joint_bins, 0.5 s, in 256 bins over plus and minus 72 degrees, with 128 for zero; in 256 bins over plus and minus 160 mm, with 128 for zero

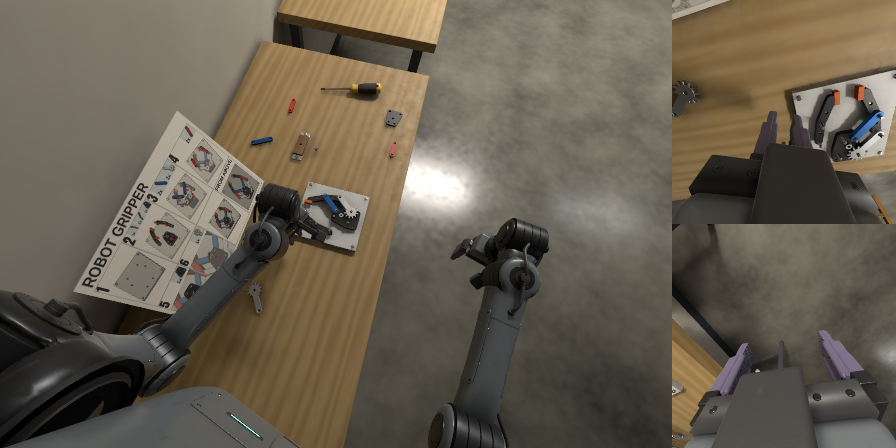R joints 19 -3 -7 79 -2 -98 9, 536 -177 69, 0 0 -100, 0 -100 0, 94. L joints -11 7 -9 114 25 -102 67, 358 255 68, 1 0 -100, 99 -14 1, 21. Torso joints 609. Base. Camera 206 29 835, 29 18 -94, 53 -85 0

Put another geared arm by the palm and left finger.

128 128 128 128 128 128 128 255 119 129 128 135 127 130 124 112 128 128 128 128
